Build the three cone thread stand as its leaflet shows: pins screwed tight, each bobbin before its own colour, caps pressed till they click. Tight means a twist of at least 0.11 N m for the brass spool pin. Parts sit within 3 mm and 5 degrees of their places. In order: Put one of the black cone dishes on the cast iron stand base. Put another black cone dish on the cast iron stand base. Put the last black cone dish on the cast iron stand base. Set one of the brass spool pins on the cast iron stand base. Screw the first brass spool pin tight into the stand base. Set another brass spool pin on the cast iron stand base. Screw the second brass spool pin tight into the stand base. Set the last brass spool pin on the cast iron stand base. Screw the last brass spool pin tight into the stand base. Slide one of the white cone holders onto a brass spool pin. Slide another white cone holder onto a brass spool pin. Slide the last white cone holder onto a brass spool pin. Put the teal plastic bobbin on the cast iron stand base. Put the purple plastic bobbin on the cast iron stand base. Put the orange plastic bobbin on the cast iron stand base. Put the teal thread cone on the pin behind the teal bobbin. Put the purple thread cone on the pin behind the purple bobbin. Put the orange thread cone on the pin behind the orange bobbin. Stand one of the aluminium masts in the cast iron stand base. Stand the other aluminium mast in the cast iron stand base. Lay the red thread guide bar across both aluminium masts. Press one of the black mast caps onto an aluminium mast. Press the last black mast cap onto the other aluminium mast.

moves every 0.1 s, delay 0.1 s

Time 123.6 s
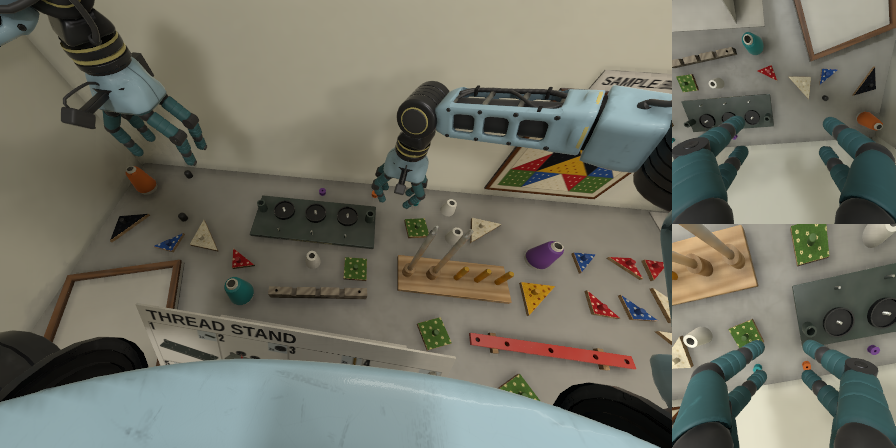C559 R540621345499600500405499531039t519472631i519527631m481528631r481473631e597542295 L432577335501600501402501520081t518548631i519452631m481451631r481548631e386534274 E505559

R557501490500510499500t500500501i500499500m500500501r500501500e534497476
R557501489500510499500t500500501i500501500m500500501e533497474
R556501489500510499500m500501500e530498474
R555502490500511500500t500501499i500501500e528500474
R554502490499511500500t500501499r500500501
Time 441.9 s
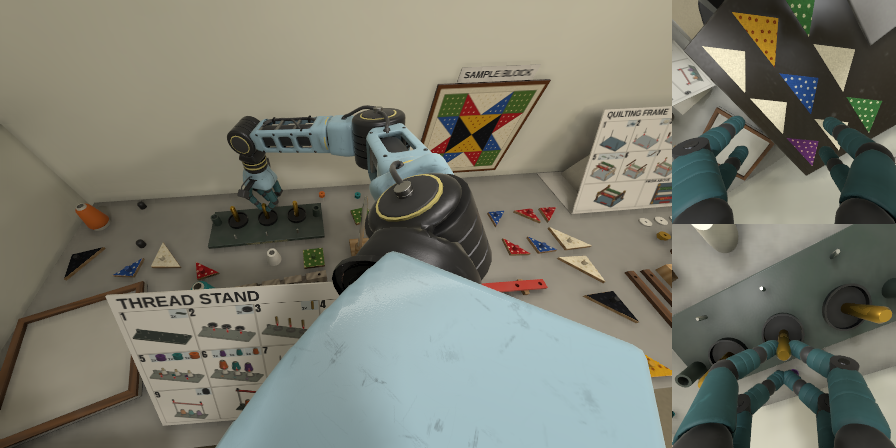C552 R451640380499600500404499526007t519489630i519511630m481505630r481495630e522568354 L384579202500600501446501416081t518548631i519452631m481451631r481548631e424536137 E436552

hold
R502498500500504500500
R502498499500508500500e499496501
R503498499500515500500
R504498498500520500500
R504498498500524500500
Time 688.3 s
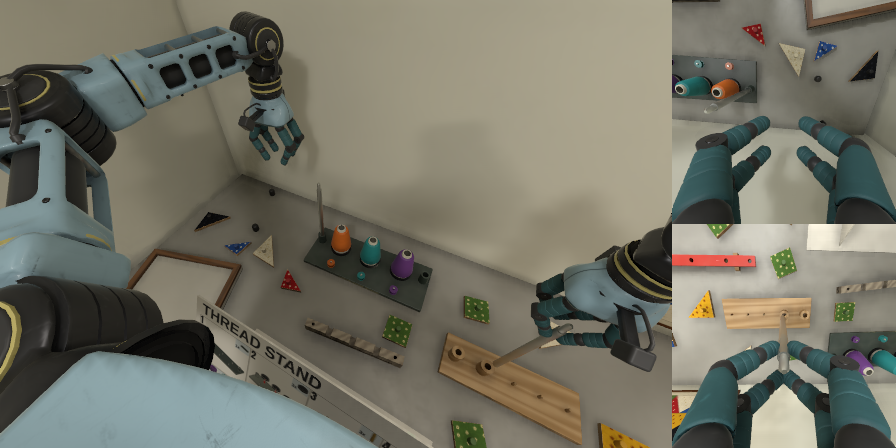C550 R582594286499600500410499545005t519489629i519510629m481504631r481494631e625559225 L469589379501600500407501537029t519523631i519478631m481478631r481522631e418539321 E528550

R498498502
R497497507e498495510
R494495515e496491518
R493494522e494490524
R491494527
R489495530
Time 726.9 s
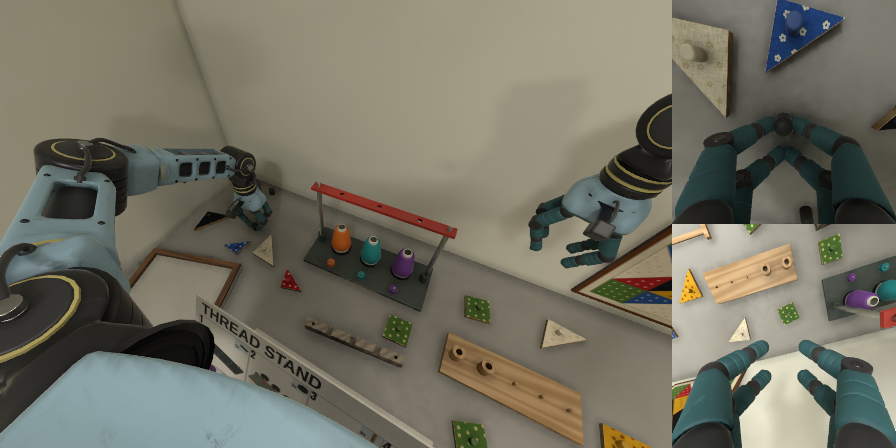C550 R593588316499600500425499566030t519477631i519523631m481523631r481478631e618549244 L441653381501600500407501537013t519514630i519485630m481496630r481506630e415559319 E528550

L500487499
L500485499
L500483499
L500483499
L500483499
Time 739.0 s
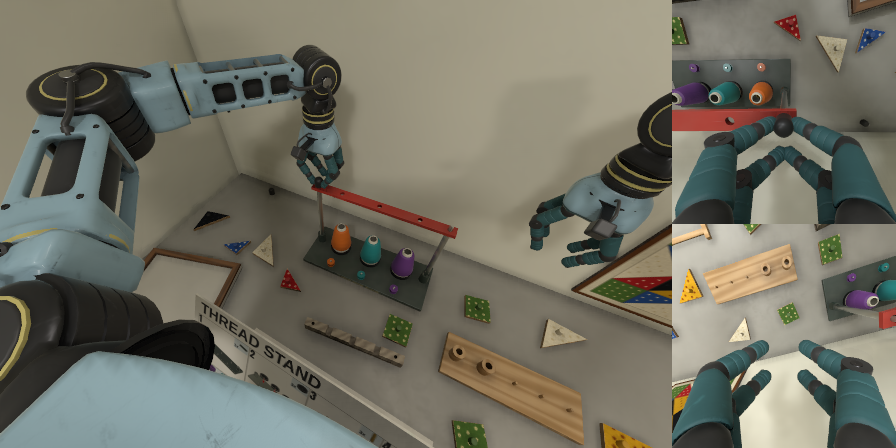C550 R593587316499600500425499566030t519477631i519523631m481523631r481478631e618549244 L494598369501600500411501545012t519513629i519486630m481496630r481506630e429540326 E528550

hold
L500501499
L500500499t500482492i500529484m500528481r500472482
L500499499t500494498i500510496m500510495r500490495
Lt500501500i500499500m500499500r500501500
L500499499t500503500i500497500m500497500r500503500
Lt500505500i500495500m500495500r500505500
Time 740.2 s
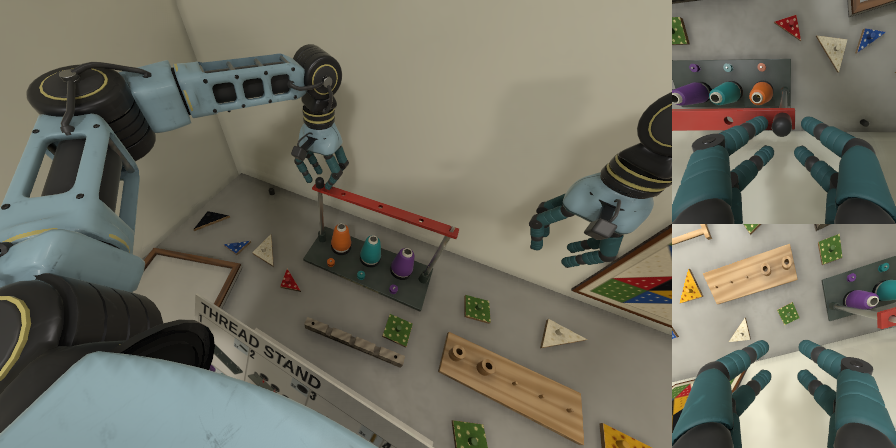C550 R593587316499600500425499566030t519477631i519523631m481523631r481478631e618549244 L494597369501600500411501545034t519525631i519475631m481479631r481521631e429540326 E528550

hold
Li500498500
hold
hold
hold
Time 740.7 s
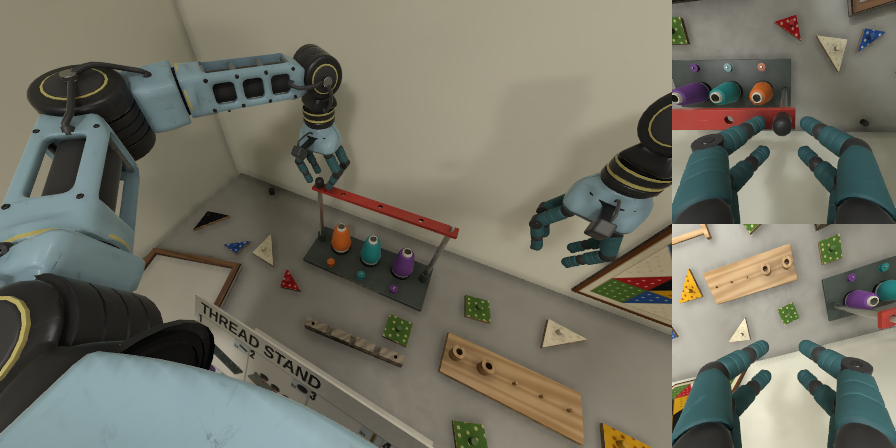C550 R593587316499600500425499566030t519477631i519523631m481523631r481478631e618549244 L494597369501600500411501545035t519524631i519473631m481476631r481524631e429540326 E528550

Li500502500
hold
hold
L499492498
L499484498i500501500
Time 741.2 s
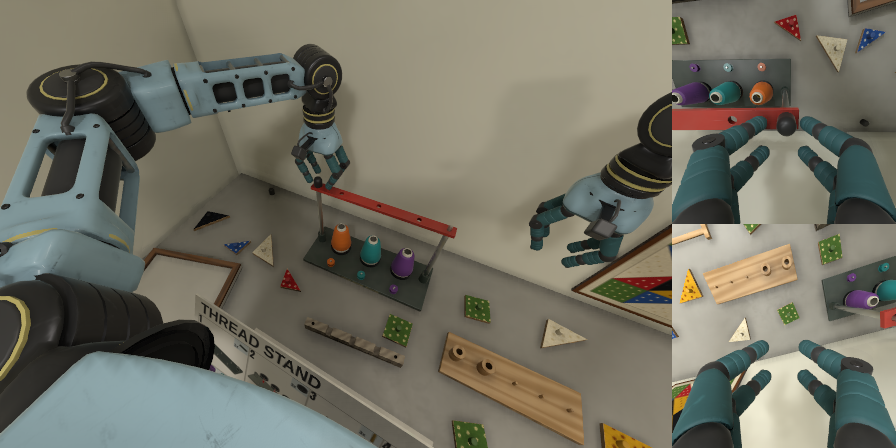C550 R593587316499600500425499566030t519477631i519523631m481523631r481478631e618549244 L494597369501600500411501545033t519524631i519475631m481476631r481524631e429540326 E528550

L498473500
L495468503
L486473510503500499500
L475482517506500497500
L463493524508500496500
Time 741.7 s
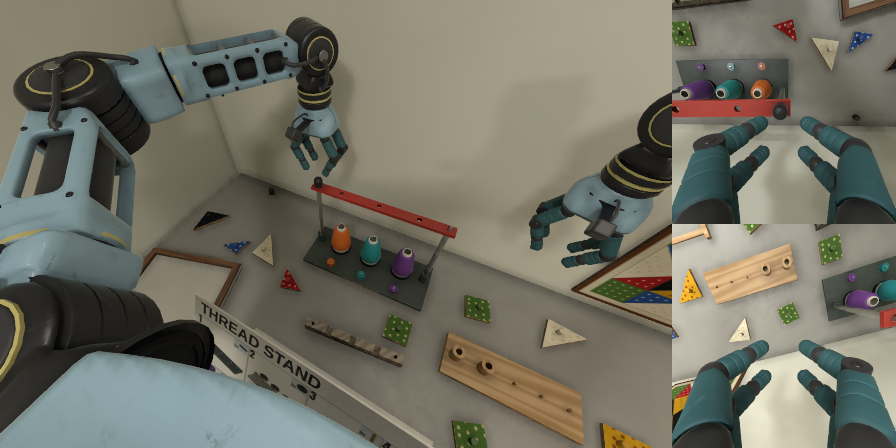C550 R593587316499600500425499566030t519477631i519523631m481523631r481478631e617549244 L491588371502600503411501545033t519524631i519475631m481476631r481524631e427537325 E528550

L455501530510500495500
L452506532511500495500
L451510532512500495500
L453514531513500494500
L455520531513500494500
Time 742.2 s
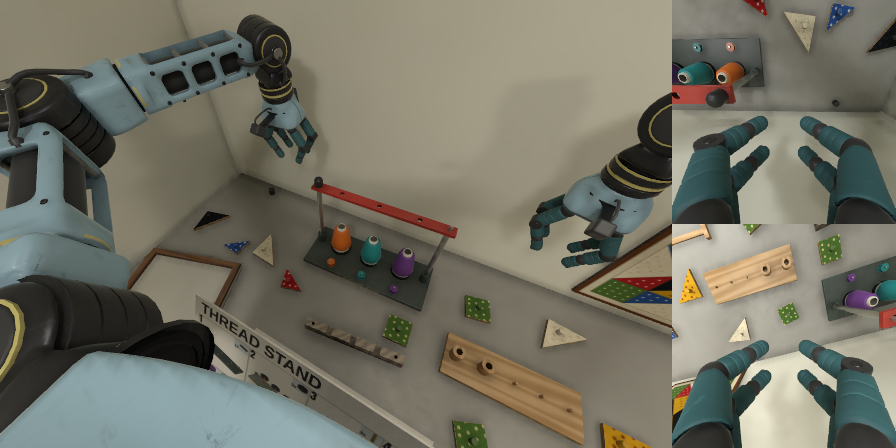C550 R593587316499600500425499566030t519477631i519523631m481523631r481478631e618549244 L473590384510598516411501545033t519524631i519476631m481476631r481524631e415542319 E528550

L460529528515500493500
L465538526517500492500
L470545523519500491500
L473549522520500490500
L475552521520500490500
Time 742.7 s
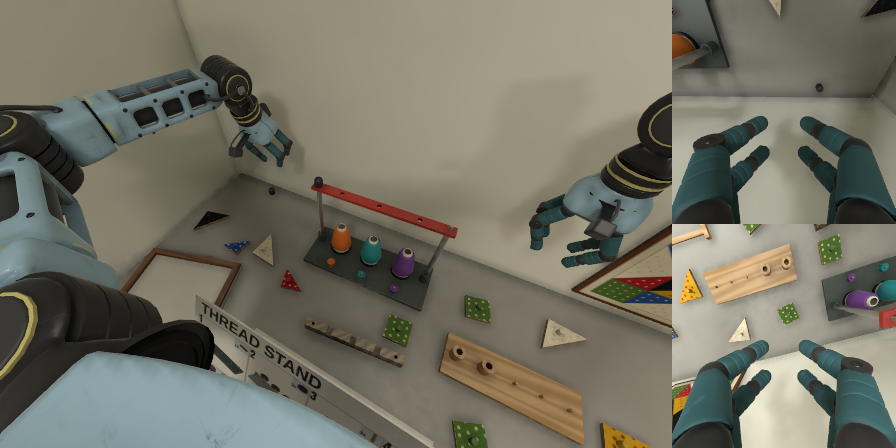C550 R593587316499600500425499566030t519477631i519523631m481523631r481478631e618549244 L460604395520591537411501545033t519524631i519476631m481476631r481524631e405548311 E528550

L475554521521500490500
L476554521521500490500
L476554521520500490500
L478552520519500490500
L480550520517500491500e511512511
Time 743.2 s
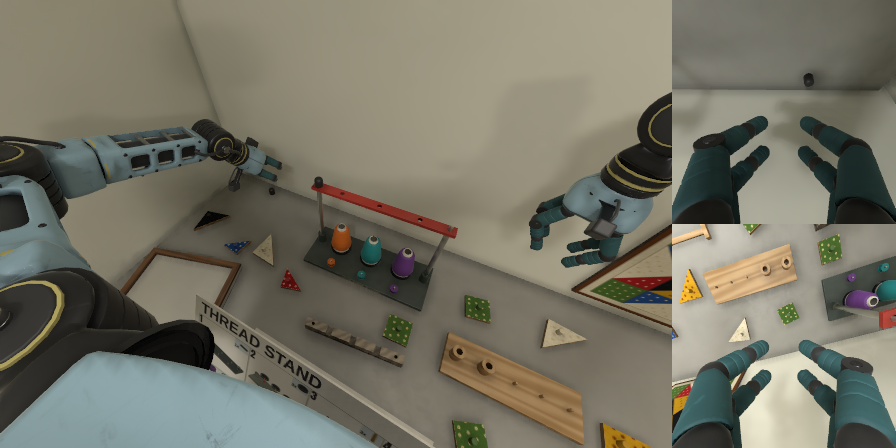C550 R593587316499600500425499566030t519477631i519523631m481523631r481478631e618549244 L451624404530575558411500546033t519524631i519476631m481476631r481524631e402554308 E528550

L483544518515500492500
L486537517512499494500
L489529514509499496500
L491522510507499497500
L493515505
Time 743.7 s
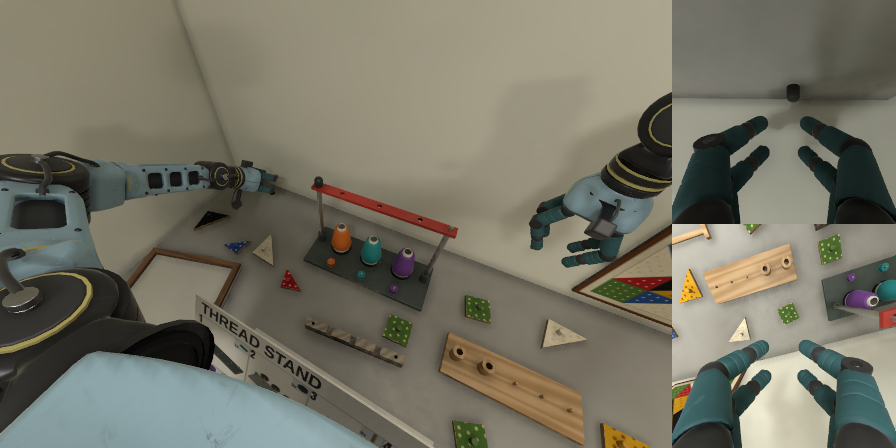C550 R593587316499600500425499566030t519477631i519523631m481523631r481478631e618549244 L446638411536563569411500546033t519524631i519476631m481476631r481524631e406562311 E528550

hold
hold
L500500499501499500500
hold
hold
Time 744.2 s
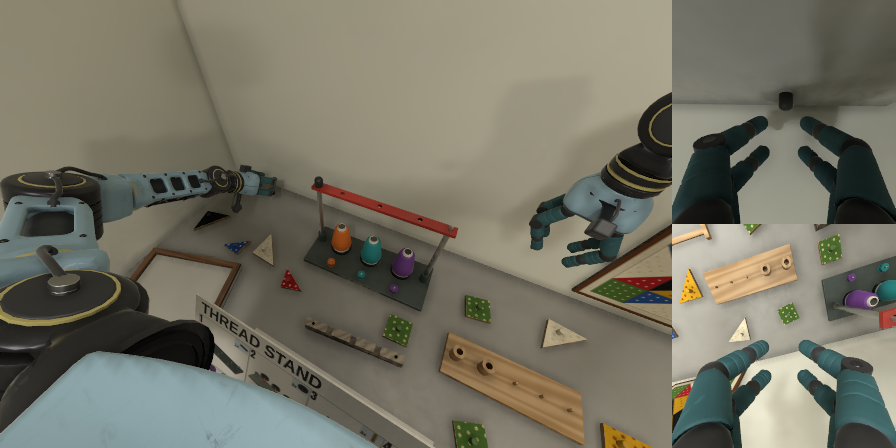C550 R593587316499600500425499566030t519477631i519523631m481523631r481478631e618549244 L444640412536561571411500545033t519524631i519476631m481476631r481524631e407565310 E528550

hold
L501499498
hold
hold
hold
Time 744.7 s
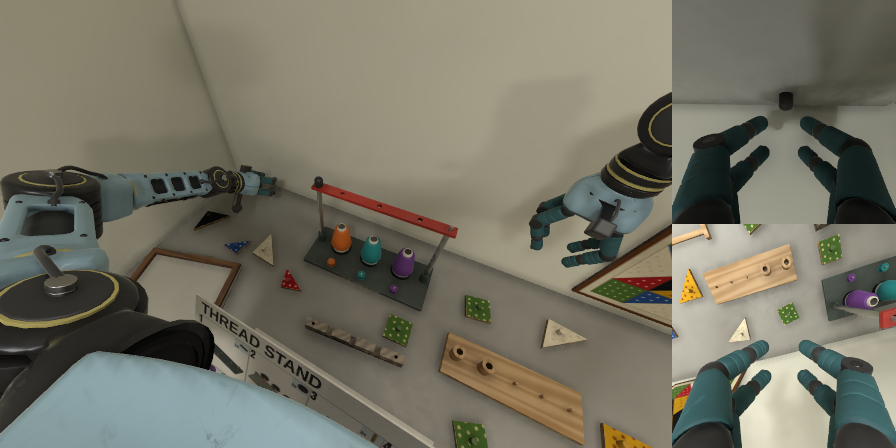C550 R593587316499600500425499566030t519477631i519523631m481523631r481478631e618549244 L444641412536561571411500545033t519524631i519476631m481476631r481524631e407565311 E528550

hold
hold
hold
L501498499
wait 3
L501501500
L502503503
L504506506
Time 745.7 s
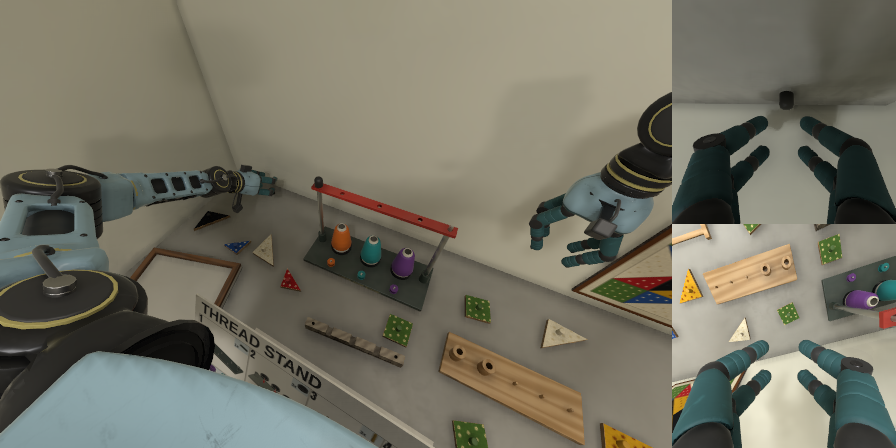C550 R593587316499600500425499566030t519477631i519523631m481523631r481478631e618549244 L445641412536561571411500545033t519524631i519476631m481476631r481524631e407565311 E528550

L505509509
L505512510
L505514510t500499500i500501500m500501500r500499500
L504514508
L502513505
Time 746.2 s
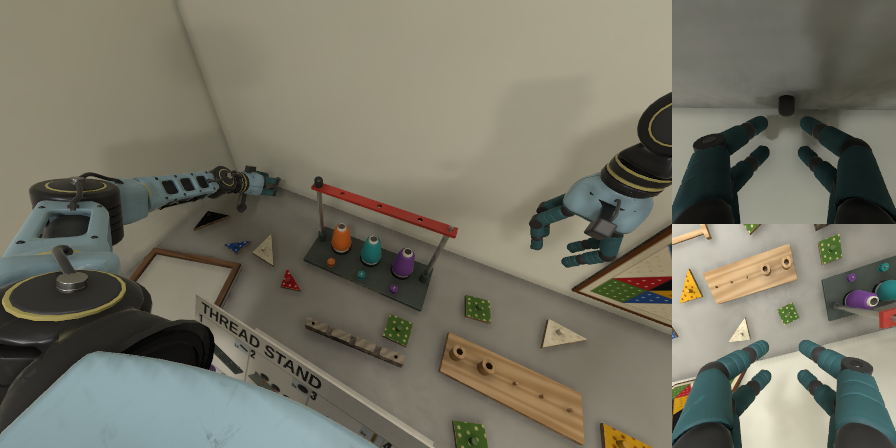C550 R593587316499600500425499566030t519477631i519523631m481523631r481478631e618549244 L446645416536561571411500545032t519524631i519476631m481476631r481524631e412572313 E528550

L501511502
L499509500
L500506498
hold
hold
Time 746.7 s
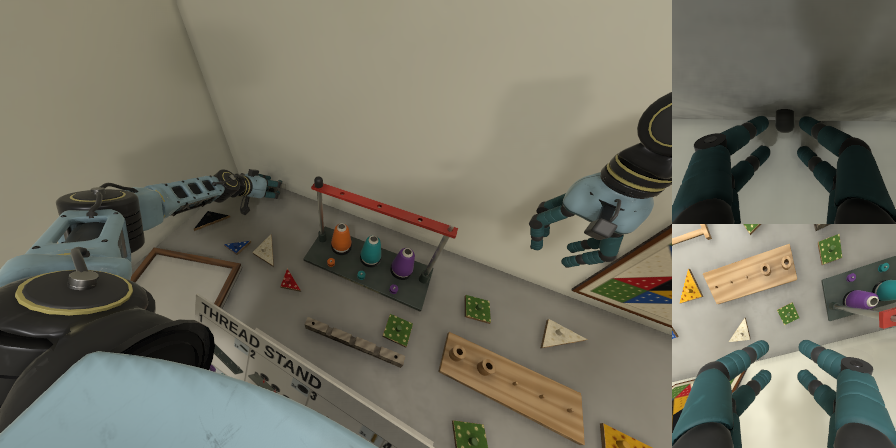C550 R593587316499600500425499566030t519477631i519523631m481523631r481478631e618548244 L447649417536561571411500545031t519523631i519476631m481477631r481523631e414576313 E528550

Lt500495500i500505500m500505500r500495500
hold
Lt500495500m500505500r500495500
Lt500495500i500505500m500505500r500495500
Lt500495500m500505500r500495500
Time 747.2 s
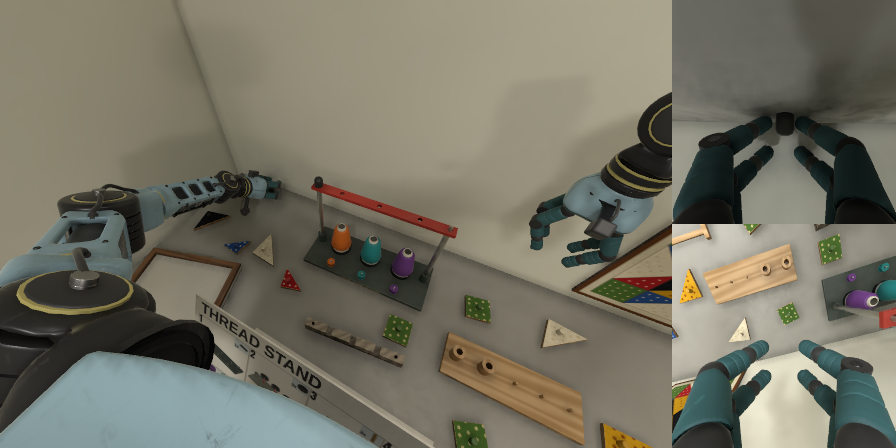C550 R593587316499600500425499566030t519477631i519523631m481523631r481478631e618549244 L447649417536561571411500545021t519518631i519481631m481482631r481518631e414576313 E528550

Lt500495500i500505500m500505500r500495500
Lt500500499i500499500m500505500r500495500
Lm500505500r500495500
Li500500499m500505500r500495500
Lm500505500r500495500
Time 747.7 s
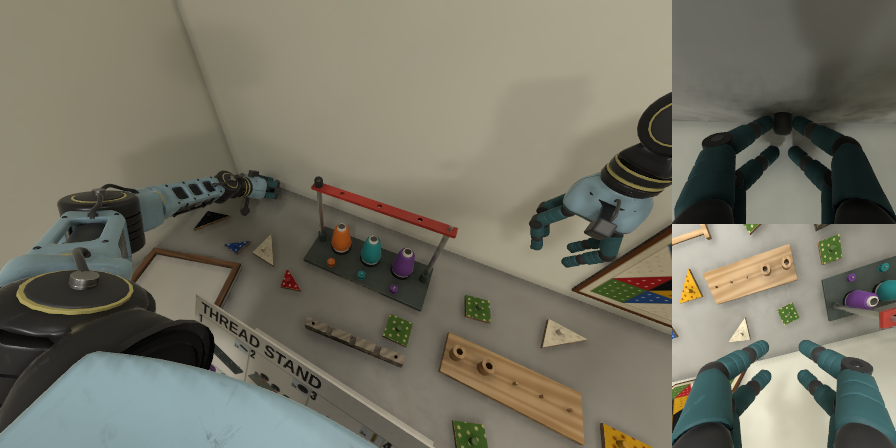C550 R593587316499600500425499566030t519477631i519523631m481523631r481478631e618549244 L447649417536561571411500545019t519516631i519481631m481489631r481511631e414576313 E528550

Lt500501501m500505500r500495500
Lm500505500r500495500
Lt500495498i500509497m500508496r500492496
Lt500487495i500519493m500517491r500483491
Lt500490496i500515495m500514493r500486493
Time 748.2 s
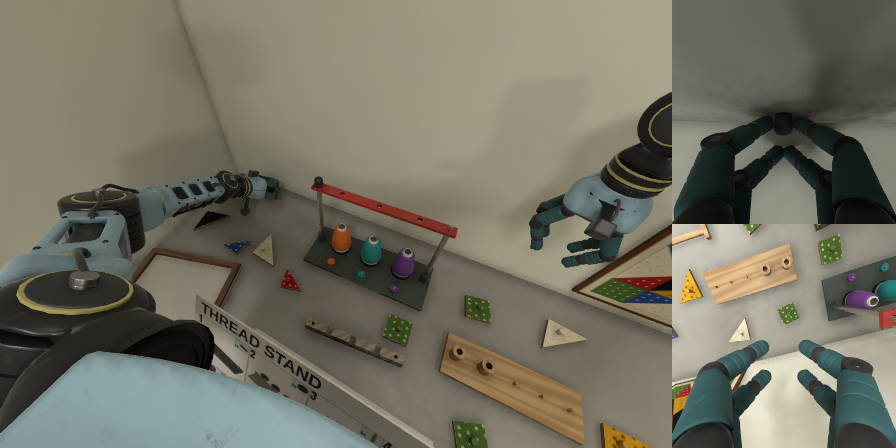C550 R593587316499600500425499566030t519477631i519523631m481523631r481478631e618548244 L447649417536561571411500545016t519516631i519484630m481494631r481506631e414576313 E528550

Lm500513493r500487493
Lt500491497i500514495m500514493
Lt500489496i500518493m500517491r500483491
L500496499t500486494i500523489m500521487r500479487
L501494499t500485494i500524489m500522487r500478487
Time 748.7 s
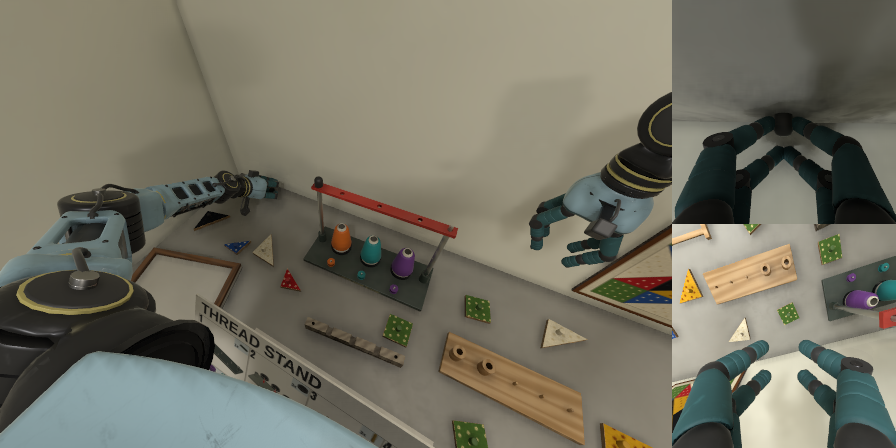C550 R593587316499600500425499566030t519477631i519523631m481523631r481478631e618549244 L447649417536561571411500545014t519514630i519484630m481495630r481505630e414576313 E528550

L501490498i500524488m500523486r500477486
L500487497t500484493i500525487m500524485r500477485
L499484496i500526487r500476485
L498484494i500527486m500525484r500475484
L497483493t500483493
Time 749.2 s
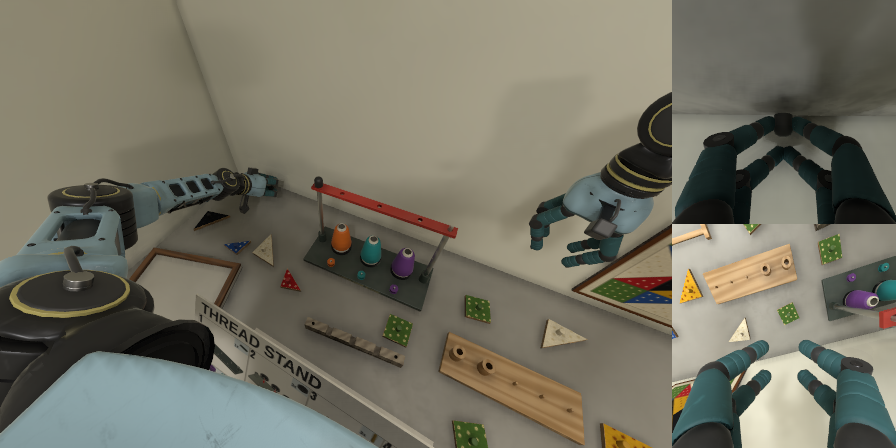C550 R593587316499600500425499566030t519477631i519523631m481523631r481478631e618548244 L447645417536561571411500545013t519514630i519485630m481495630r481505630e412571313 E528550

L497484493t500483492i500528485m500526483r500474483
L497485493
L497488494t500482492i500529484m500527482r500473482
L499490494i500530483m500528481
L499492496r500472481
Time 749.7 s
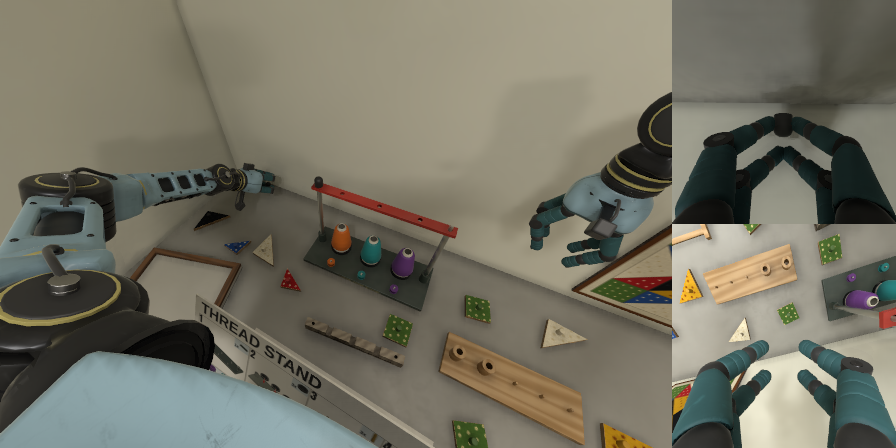C550 R593587316499600500425499566030t519477631i519523631m481523631r481478631e618549244 L445640415535561571411500545013t519513630i519485630m481495630r481505630e408566312 E528550

L500494497t500481491i500531482m500529480r500471480
Li500532482
Li500532481m500530479r500470479
Lt500480490i500533480m500530478r500470478
Lm500531478r500469478
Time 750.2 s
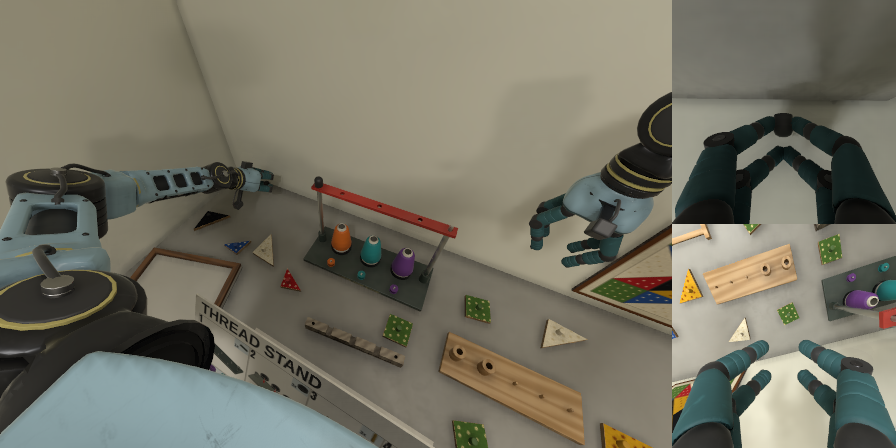C550 R593587316499600500425499566030t519477631i519523631m481523631r481478631e618549244 L445639414536561571411500545012t519513630i519485630m481495630r481505630e408565312 E528550

Lt500479490i500534479m500531477r500469477
L501497498t500479489i500535478m500532476r500468476
L502491496500501500500
L504482494
L506470491500502500500
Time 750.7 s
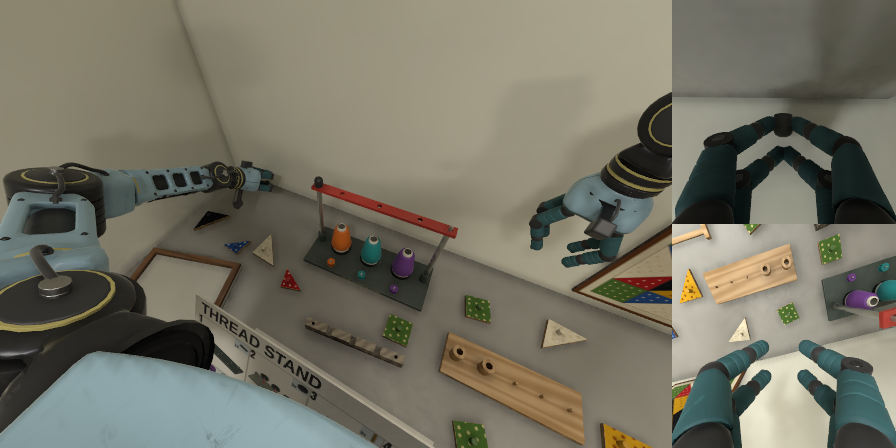C550 R593587316499600500425499566030t519477631i519523631m481523631r481478631e618549244 L445637413536561571411500545012t519513629i519485630m481495630r481505630e407563311 E528550

L508460488e487471493
L510451484500502500500
L511445481500502500500
L511442478500503500500
L512440477
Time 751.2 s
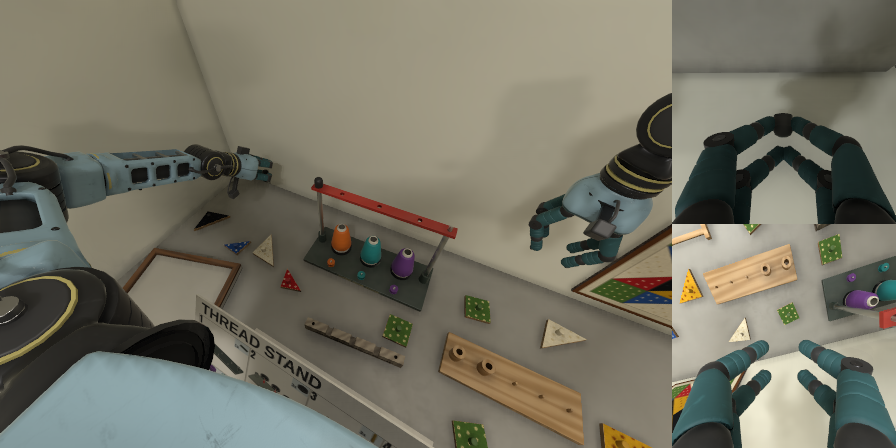C550 R593587316499600500425499566030t519477631i519523631m481523631r481478631e618549244 L449620408538561570412500548012t519513629i519485630m481495630r481505630e400554305 E528550

L514440476500503500500
L517442476500503500500
L522446474500504500500
L528450471500505500500e491501486
L533456469500506500500
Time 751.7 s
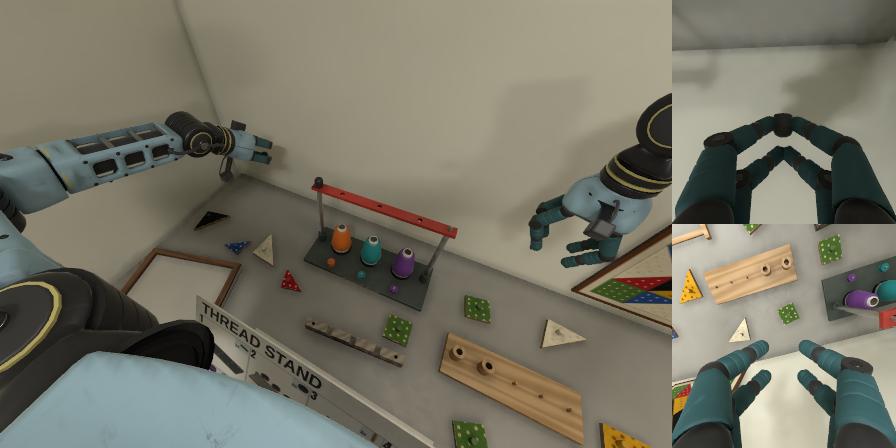C550 R593587316499600500425499566030t519477631i519523631m481523631r481478631e618549245 L456599400540561568414500551012t519513629i519485630m481495630r481505630e394552297 E528550

L537462467500507500500
L541467464500507500500t500480490i500535477
L545470461500507499500
L548473460500507500500
L549475460500507500500
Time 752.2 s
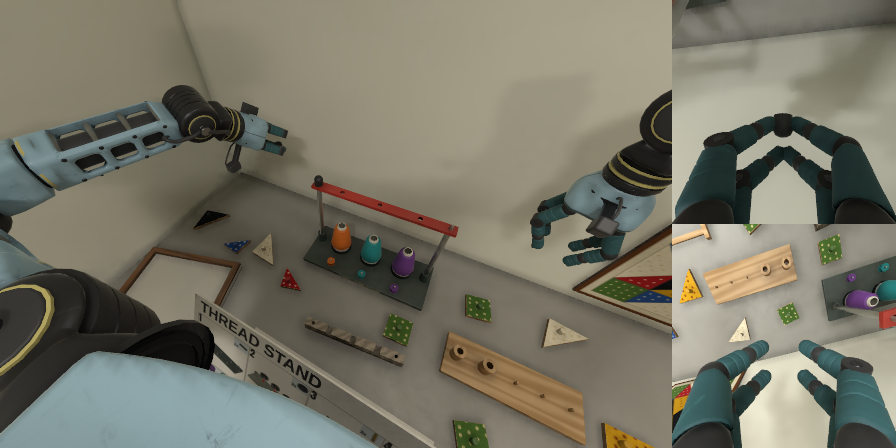C550 R593586316499600500425499566030t519477631i519523631m481523631r481478631e618548245 L471585387546561565418500558012t519513629i519485630m481495630r481505630e393551295 E528550

L550477461500507500500
L551478461500507500500
L552482462500508500500
L552484463500508499500e516492523
L553489464500508499500
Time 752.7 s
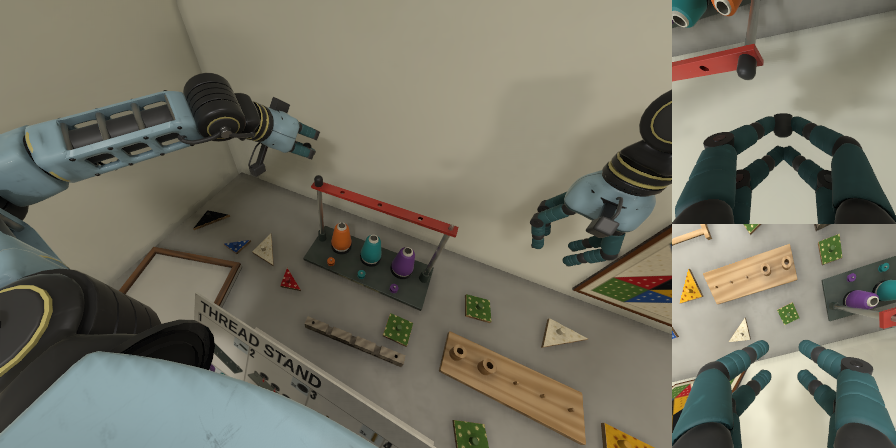C550 R593586316499600500425499566030t519477631i519523631m481523631r481478631e618548245 L491577373551561560424500565012t519513629i519485630m481495630r481505630e397550301 E528550

L554493464500508499500
L555498465500507500500
L555500466500508500500
L556501467500507500500t499480491i501536476e536485532
L557502467500508500500
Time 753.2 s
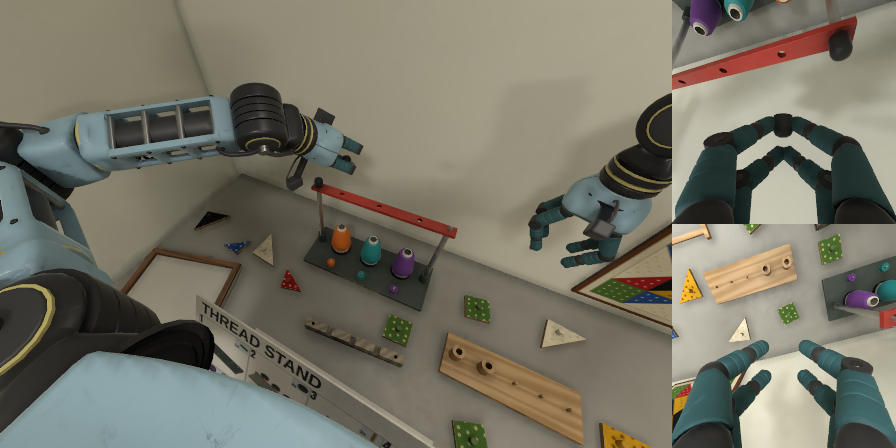C550 R593587316499600500425499566030t519477631i519523631m481523631r481478631e618549245 L513577360557561555431500572012t519513629i519485630m481495630r481505630e407548313 E528550

L557501467500507500500
L556502466500508500500
L556501466500508500500e550490527
L556502466500508499500e552491524
L555503468500507499500e553493521
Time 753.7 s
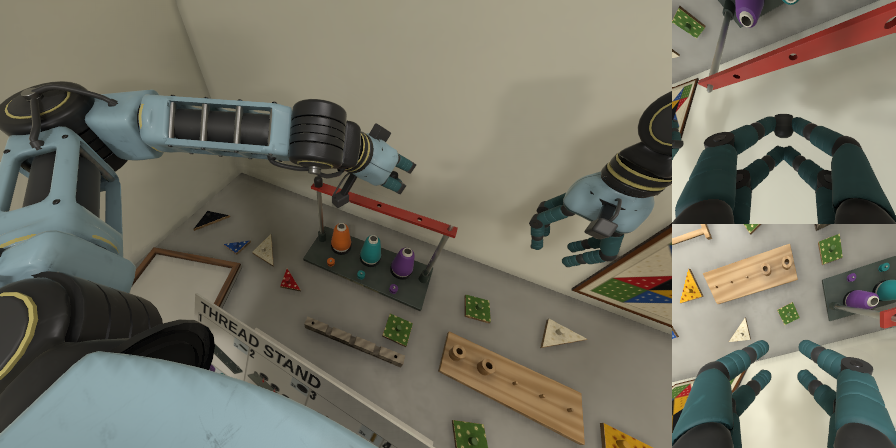C550 R593587316499600500425499566030t519477631i519523631m481523631r481478631e618548245 L535577348562561549438500579012t518514630i519486630m481495630r481505630e424542325 E528550

L552505469500507499500e552496517
L549509470500507500500e551500513
L546512471500506500500e550503510
L539519475e545507507
L531523481
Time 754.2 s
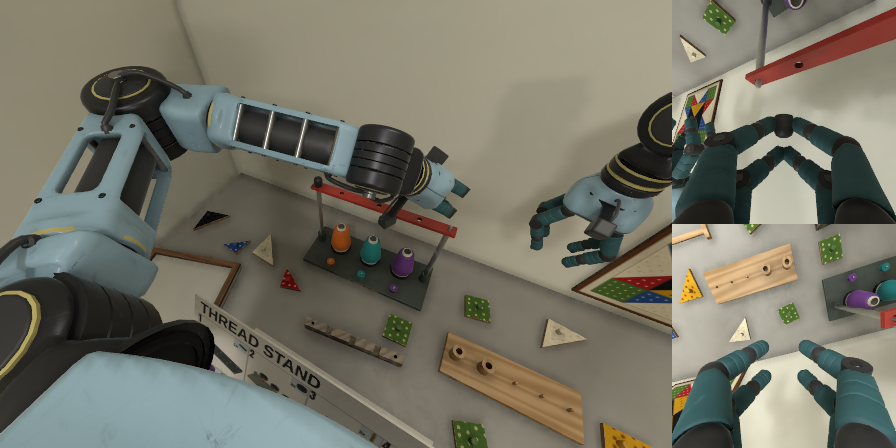C550 R593587316499600500425499566030t519477631i519523631m481523631r481478631e617548244 L554581337566561544445500583012t518514630i519486630m481495630r481505630e444541330 E528550

L521523487
L514520492e517517503
L507513496
L503507497
hold
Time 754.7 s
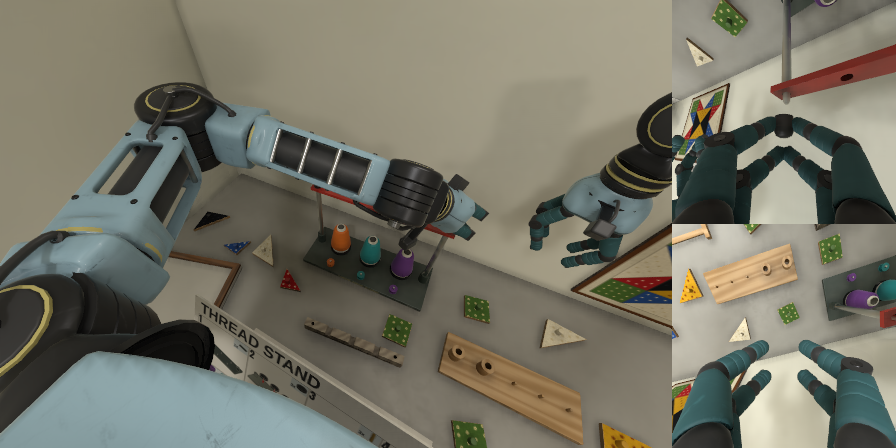C550 R593588316499600500425499566030t519477631i519523631m481523631r481478631e617549244 L561589334566561543445500584012t518514630i519486630m481495630r481505630e451547331 E528550

hold
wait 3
L498500500
hold
L498500500
hold
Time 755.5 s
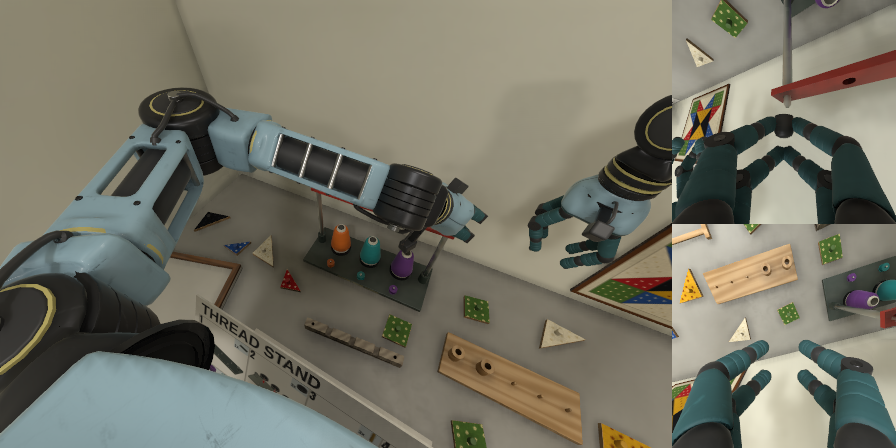C550 R593588316499600500425499566030t519477631i519523631m481523631r481478631e617549244 L561590334566561543445500584012t518514630i519486630m481495630r481505630e451548332 E528550

hold
hold
L498499500t501478489i500536475m500534474r500467474
L498500500t501477489r500466474
L497501500m500534473
L498502501i500536474r500466473
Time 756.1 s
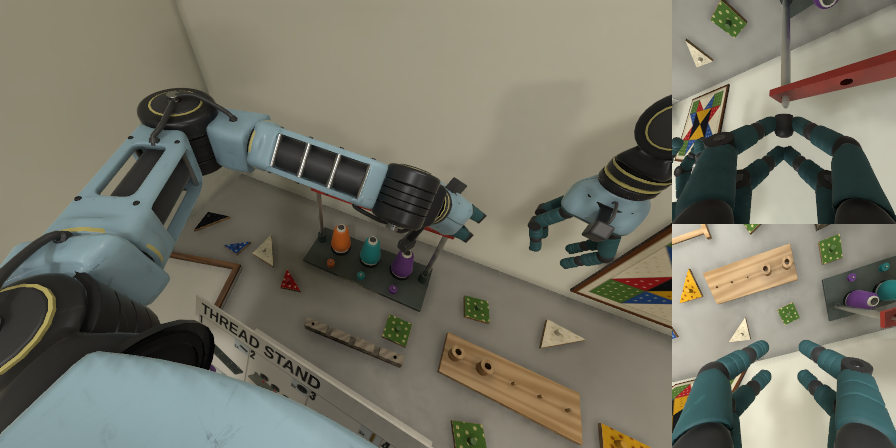C550 R593588316499600500425499566030t519477631i519523631m481523631r481478631e617549244 L560590334566561543445500584012t519514630i519486630m481495630r481505630e451548332 E528550

L498503501
L498503500e498509501
L498503500e498512500
L498503499e498513500
L498502499
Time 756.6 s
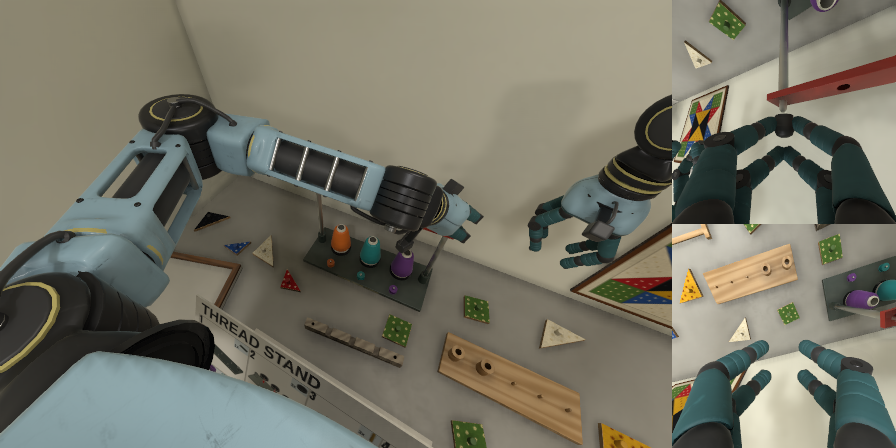C550 R593588316499600500425499566030t519477631i519523631m481523631r481478631e617549244 L560591335566561543445500584012t519514630i519487629m481495630r481505630e450551332 E528550

L498502499
hold
hold
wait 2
L500500498
L500501497
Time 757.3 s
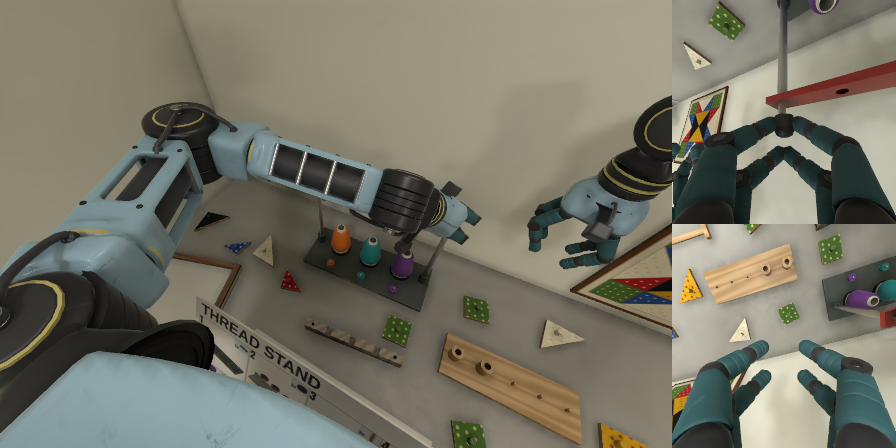C550 R593588316499600500425499566030t519477631i519523631m481523631r481478631e617549244 L559592335566561543445500584012t519514630i519487629m481495630r481505630e450552331 E528550

L501501497
L500502498
L500502499
L499503499
L499503499
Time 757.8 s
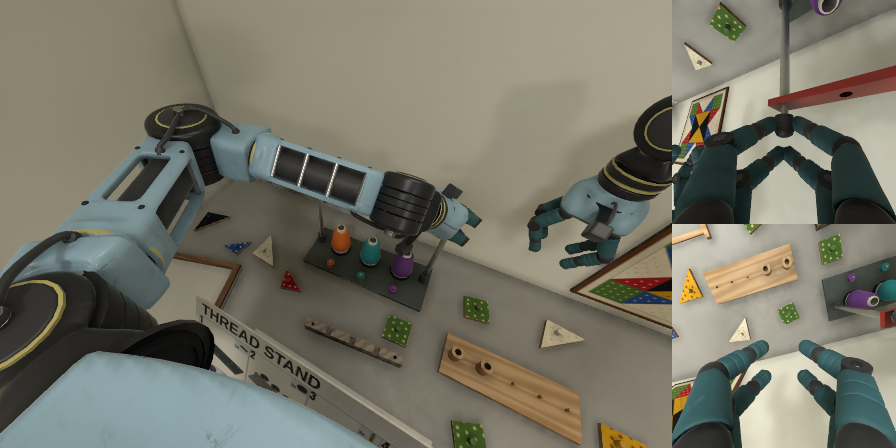C550 R593588316499600500425499566030t519477631i519523631m481523631r481478631e617549244 L560593334566561543445500584012t519514630i519487629m481495630r481505630e450553331 E528550

hold
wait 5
L499500499
L499501499
L499502499
L499503499
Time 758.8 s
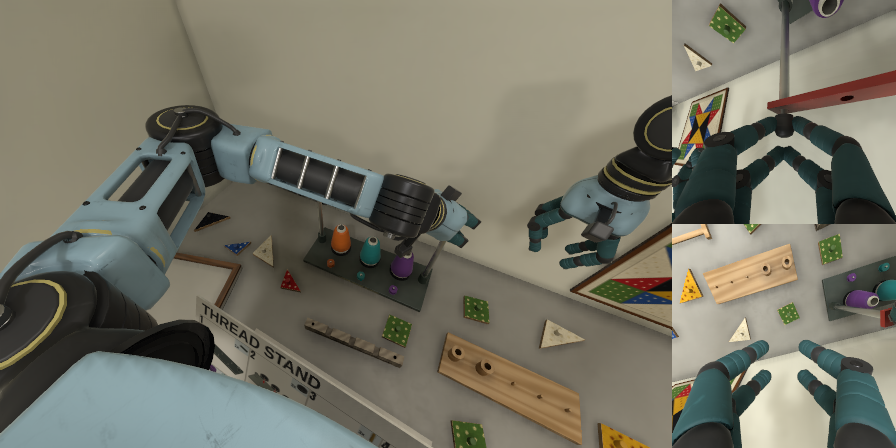C550 R593588316499600500425499566030t519477631i519523631m481523631r481478631e617549244 L560594334566561543445500584012t519514630i519487629m481495630r481505630e450554331 E528550

L499503499
L499503499
L500502499
hold
L500501499
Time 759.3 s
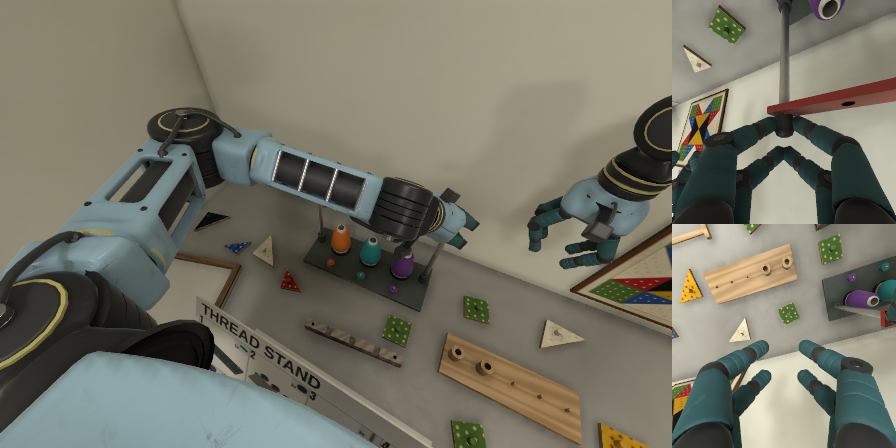C550 R593588316499600500425499566030t519477631i519523631m481523631r481478631e617549244 L560595334566561543445500584012t519514630i519487629m481495630r481505630e450554331 E528550

hold
hold
hold
hold
L499501500
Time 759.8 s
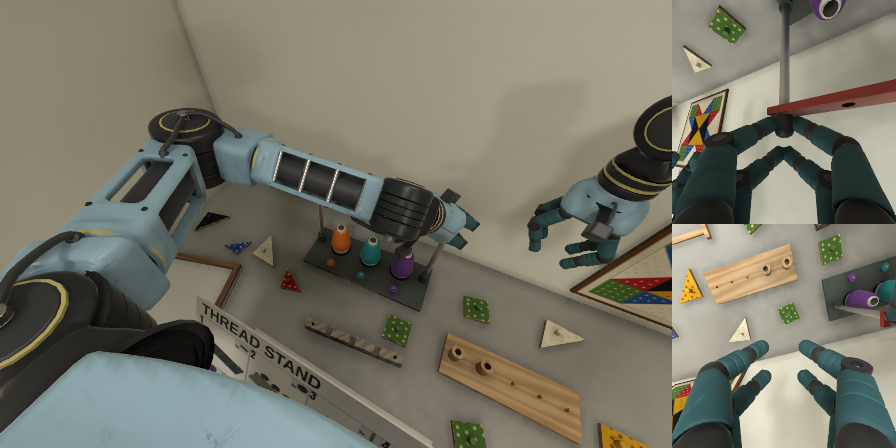C550 R593588316499600500425499566030t519477631i519523631m481523631r481478631e618549244 L560595334566561543445500584012t519514630i519487629m481495630r481505630e450554332 E528550

L499502500
L499503500
hold
L500504499
L500505500
L501505500
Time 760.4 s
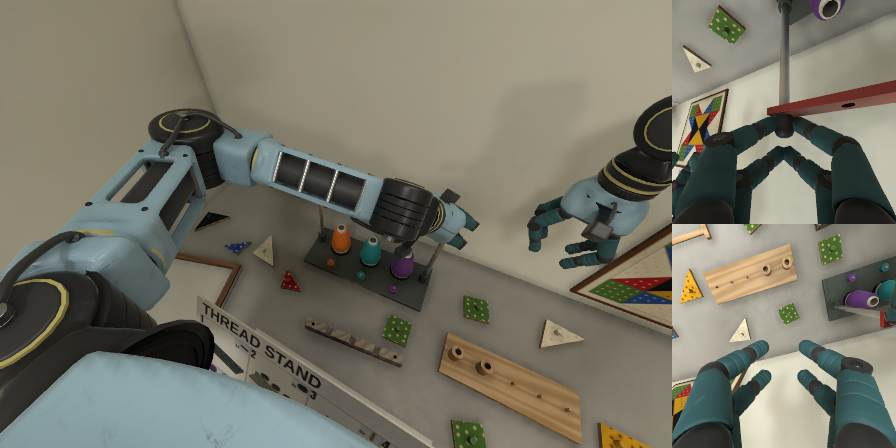C550 R593588316499600500425499566030t519477631i519523631m481523631r481478631e618549245 L560595335566561543445500584012t518514630i519487629m481495630r481505630e451555332 E528550

hold
L500505500
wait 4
L500504500
L500502500
L499501500
L499499499
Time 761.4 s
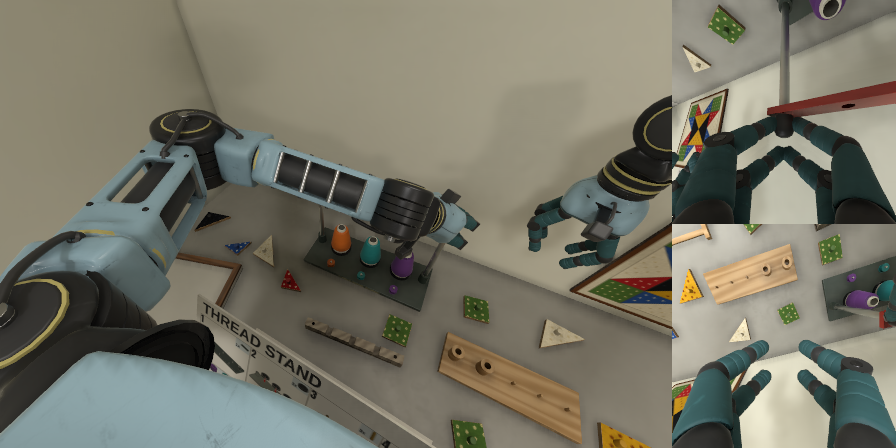C550 R593588316499600500425499566030t519477631i519523631m481523631r481478631e618549245 L560595335566561544445500584012t518514630i519487629m481495630r481505630e451555332 E528550

L499497499
L499496499
L499495498
L498495498
L498496498
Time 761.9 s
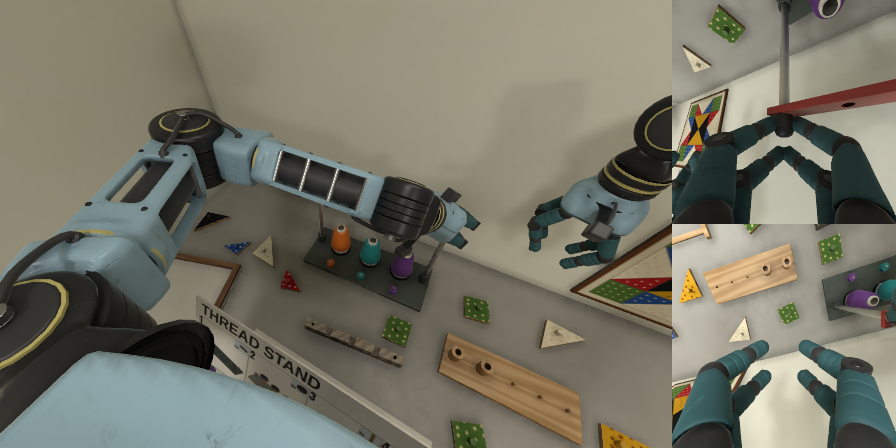C550 R593588316499600500425499566030t519477631i519523631m481523631r481478631e617549244 L560595334566561543445500584012t519514630i519487629m481495630r481505630e450554331 E528550

hold
L499498499
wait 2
L499500499
L500501499
L500502499
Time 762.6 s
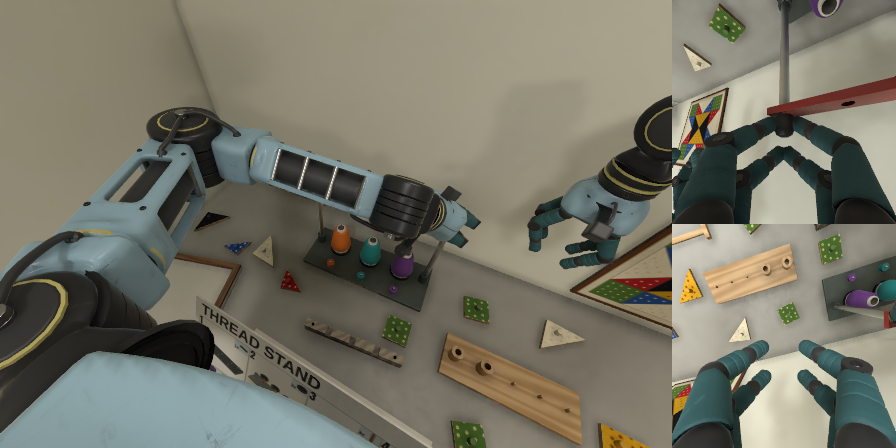C550 R593588316499600500425499566030t519477631i519523631m481523631r481478631e617549244 L560594334566561543445500584012t519514630i519487629m481495630r481505630e450554331 E528550

L500503499
L499503499t500477488i500536475
L499503499
L499502499
L499502499
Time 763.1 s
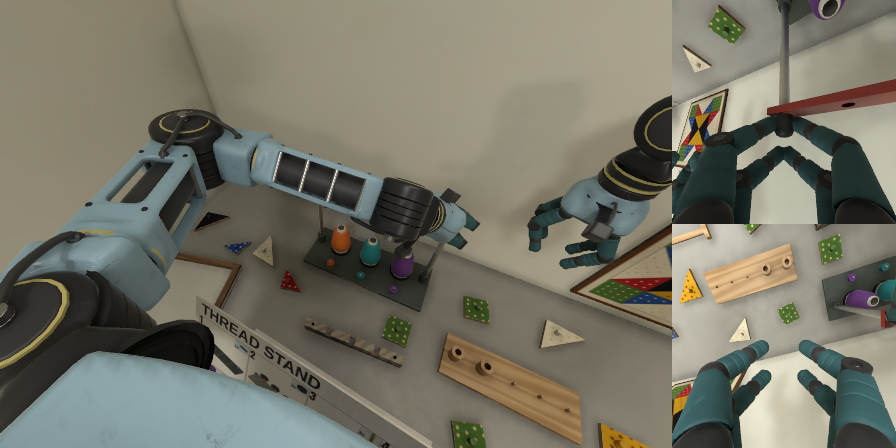C550 R593588316499600500425499566030t519477631i519523631m481523631r481478631e617549244 L560595334566561543445500584012t518514630i519487629m481495630r481505630e450555331 E528550

hold
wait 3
L499500499
L499499499t500482492i500528483m500527481r500473481
Lt500494498i500510496m500510495r500490495
Lt500501500i500499500m500499500r500501500
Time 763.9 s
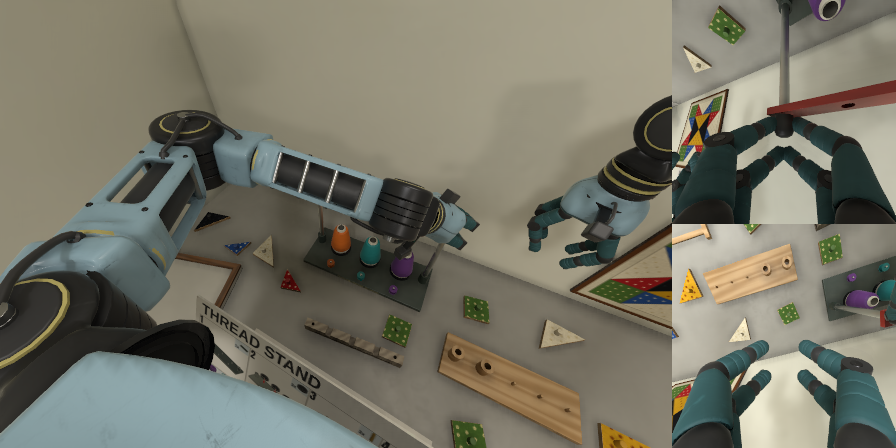C550 R593588316499600500425499566030t519477631i519523631m481523631r481478631e617549244 L560595334566561543445500584012t518514630i519486630m481495630r481505630e450555331 E528550

Lt500503500i500497500m500497500r500503500
Lt500505500i500496500m500495500r500505500
Lt500510500i500490500m500485500r500515500
Li500491501
Lt500503501i500496501r500511501
